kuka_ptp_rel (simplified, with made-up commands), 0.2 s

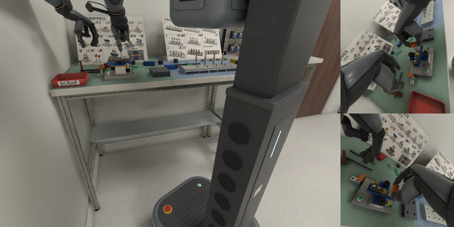R joints 96 15 -88 76 -114 93 -66, 518 101 990, -1 -4 -100, 83 -56 1, 9, tips 17 29 123, 25 63 125, 6 45 64, -14 42 57. L joints 60 74 -62 99 113 -55 -42, 588 220 1006, 0 0 -100, -33 94 0, 36, tips 17 -21 124, 26 -73 125, 6 -73 124, -13 -40 66. Torso joints 711. Base. Camera -278 454 1104, 68 -55 -48, -63 -78 1

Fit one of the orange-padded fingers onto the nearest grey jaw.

R: PTP_REL {A1 -0.21, A2 -0.17, A3 -0.19, A4 -0.10, A5 -0.15, A6 -0.18, A7 0.16}
R: GRIP(0.0)
L: GRIP(36.3)
